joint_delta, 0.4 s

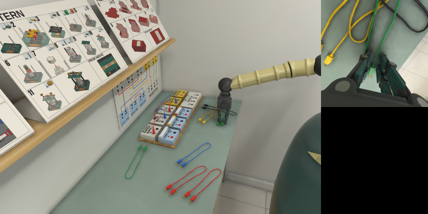R joints 107 61 58 103 98 72 93, 715 -393 841, -3 4 -100, -82 -58 0, 21. Torso joints 603. Base. Camera 14 616 1647, 69 -52 -51, -63 -77 -6

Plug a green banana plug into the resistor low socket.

R500500499504499499504479 B500500500
